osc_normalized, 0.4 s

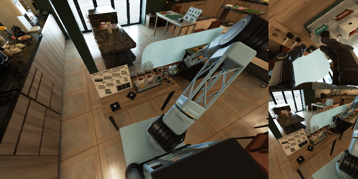R 633 -408 194, 47 16 -87, 36 86 35, 46, tips 0 -36 176, 30 33 178, 0 33 178, -30 121 160. Base. Camera 10 181 937, 57 -18 -80, -30 -96 0

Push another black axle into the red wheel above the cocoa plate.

[0.021, -0.200, -0.123, -0.051, -0.010, -0.444, 0.40, 0.000, 0.000, 0.000, 0.000, 0.000, 0.000, 0.000, 0.000, 0.000, 0.000, 0.000, 0.000, 0.000, 0.000, 0.000]
